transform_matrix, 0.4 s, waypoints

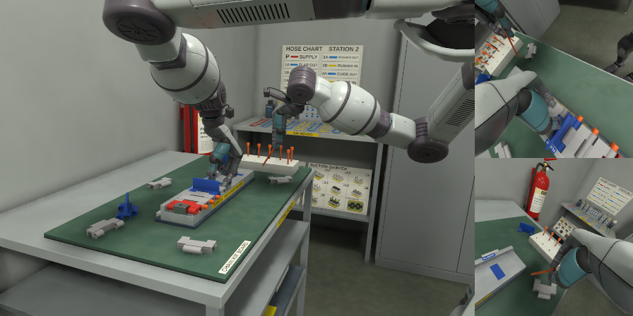R 651 -183 151, 13 4 -99, 72 -69 7, 0, tips 21 43 153, 24 71 155, 9 56 78. L 638 97 79, 0 40 -92, 0 92 40, 14, tips 21 -34 153, 23 -83 155, 9 -54 86. Base. Camera -131 793 424, 68 -69 -25, -71 -71 2
right matrix: 0.678 0.724 0.130 0.651 0.725 -0.687 0.042 -0.183 0.120 0.066 -0.991 0.151; gripper: 0.000; thumb: 0.021 0.043 0.153; index: 0.024 0.071 0.155; middle: 0.009 0.056 0.078
left matrix: -1.000 -0.003 -0.001 0.638 -0.003 0.916 0.402 0.097 0.000 0.402 -0.916 0.079; gripper: 0.014; thumb: 0.021 -0.034 0.153; index: 0.023 -0.083 0.155; middle: 0.009 -0.054 0.086
base: 0.000 0.000 0.000

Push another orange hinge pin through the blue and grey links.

right matrix: 0.720 0.616 0.321 0.609 0.580 -0.787 0.210 -0.118 0.382 0.035 -0.924 0.132; thumb: 0.023 0.051 0.150; index: 0.025 0.063 0.152
left matrix: -1.000 -0.006 0.000 0.636 -0.005 0.916 0.401 0.093 -0.003 0.401 -0.916 0.111; middle: 0.009 -0.055 0.086
